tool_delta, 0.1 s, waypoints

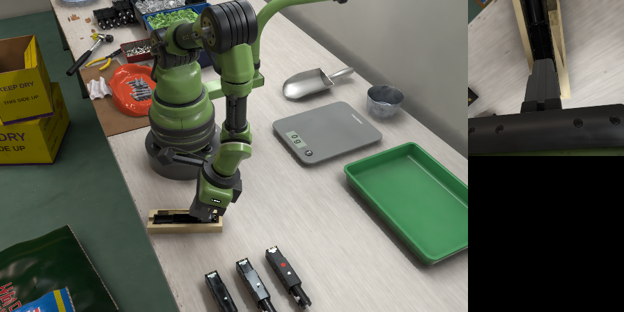R -68 654 570, -38 92 0, -1 0 100, 0. Camera 696, 0 67 74, 100 1 0

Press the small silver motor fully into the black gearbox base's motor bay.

R502500494500500499501
